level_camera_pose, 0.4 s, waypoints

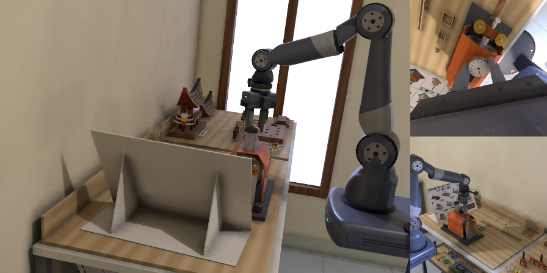R 198 402 1494, -3 100 -1, 84 3 54, 39. Base. Camera 634, 3 28 96, 100 -9 0
R549600624497600499584503554039 B500500500

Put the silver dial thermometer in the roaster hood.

R549602623497600499584503554029
